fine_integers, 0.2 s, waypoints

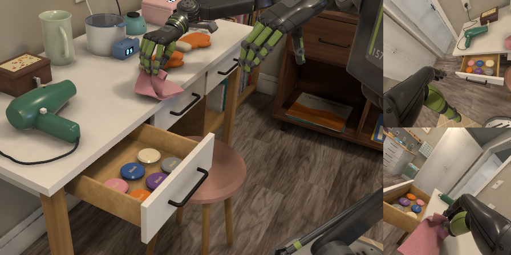R 502 -434 193, 39 35 -85, 63 58 52, 1, tips 15 33 124, 22 50 125, 3 49 127, -13 47 122, -28 49 109. L 359 -50 385, 0 0 -100, -100 0 0, 96, tips 15 12 123, 21 -106 124, 4 -106 125, -13 -107 122, -28 -104 102. Camera 728 600 706, -26 -79 -55, -96 28 5
50169,-43437,19283,11405,25860,7274,141,1494,3307,12420,2249,4958,12547,271,4938,12659,-1250,4743,12199,-2807,4906,10933,35883,-5034,38467,-22213,22190,19,9600,1501,1197,12309,2112,-10564,12424,394,-10618,12530,-1257,-10691,12154,-2815,-10437,10222

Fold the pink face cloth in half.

50179,-43436,19296,11405,25856,7273,0,1605,4879,11929,2038,3970,12141,440,4334,12326,-1246,4774,12185,-2799,4903,10934,35864,-5026,38468,-22217,22198,1,9600,1501,1196,12309,2112,-10564,12424,394,-10617,12530,-1257,-10691,12154,-2815,-10437,10222
